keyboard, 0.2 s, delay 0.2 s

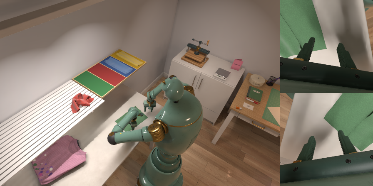R 194 1450 1229, -3 100 0, -99 -3 -13, 54. L 43 1453 1032, 0 100 2, 26 2 -96, 54. Base. Camera 2302, 5 70 71, 100 -8 0

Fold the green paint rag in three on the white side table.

-
